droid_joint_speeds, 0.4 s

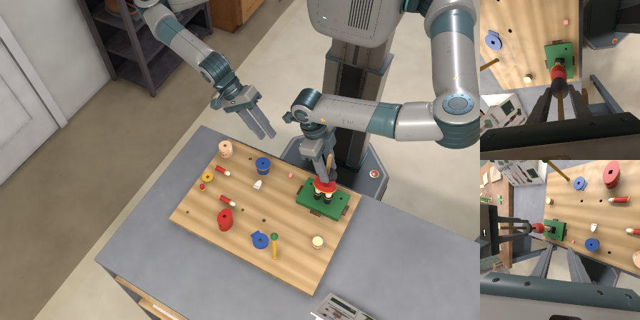R joints 76 50 -89 123 -90 51 -112, 497 -79 1078, 1 61 -79, 0 -79 -61, 36. L joints 91 24 -105 113 84 -94 1, 516 136 1046, 0 31 -95, -100 -1 -1, 42. Torso joints 868. Base. Camera 1194 330 2101, -46 -34 -82, -51 86 -7

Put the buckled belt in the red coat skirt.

[0.00, 0.00, 0.00, 0.00, 0.00, 0.00, 0.00, 0.72, -0.08, -0.02, -0.07, -0.05, -0.10, 0.07, 0.00, 0.75, -0.001, 0.000, 0.000, 0.000]
